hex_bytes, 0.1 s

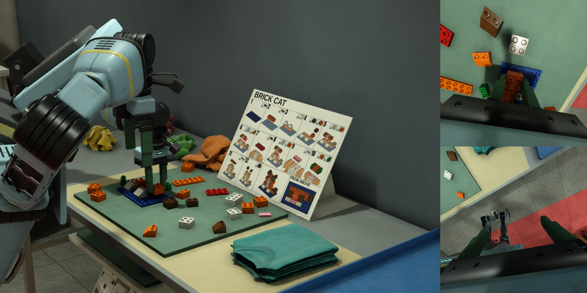R -172 473 1410, 0 100 0, 38 0 -92, 110. L -191 758 1945, 0 100 0, -83 0 -55, 31. Base. Camera 1613, 0 31 95, 100 1 0

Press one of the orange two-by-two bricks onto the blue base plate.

800800800800800800000803802814800800800FF6800800800
